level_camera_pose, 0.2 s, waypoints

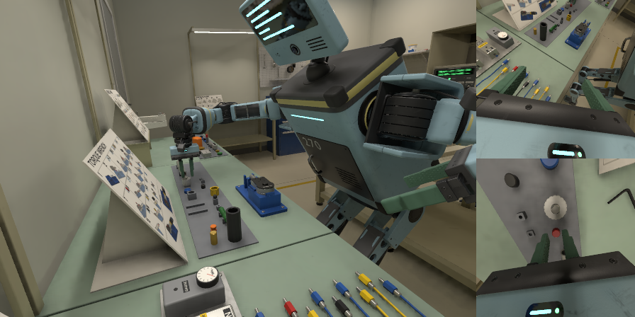R -229 335 943, 0 100 1, -94 0 -33, 26. L 253 173 352, -57 58 59, 72 0 69, 110. Base. Camera 368, -2 28 96, 100 6 0
R443584486500600501406500467026 L563543338443558559572500569110 B500500500

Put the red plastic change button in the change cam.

hold
